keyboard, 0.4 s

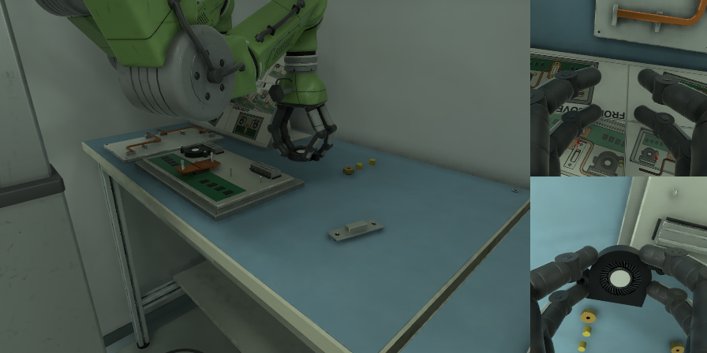R 68 212 638, 3 100 0, -82 2 58, 33, tips 18 -24 144, 18 25 145, -18 33 146, -18 -36 147. L -128 175 1037, 0 100 0, -74 0 68, 29, tips 18 23 146, 18 -22 147, -18 -23 146, -18 23 146. Base. Camera 283, 0 39 92, 100 1 0

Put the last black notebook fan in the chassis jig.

R> a80 f3 s1 e1 x15
